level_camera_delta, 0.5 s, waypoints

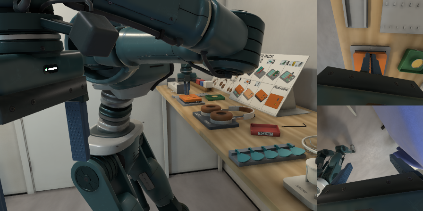R -118 125 226, 0 100 0, -28 0 -96, 110. L 159 304 1497, 0 100 0, 100 0 -2, 5. Base. Camera 1200, -1 24 97, 100 4 0

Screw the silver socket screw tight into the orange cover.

R500500500 L500500500500514500499 B500500500
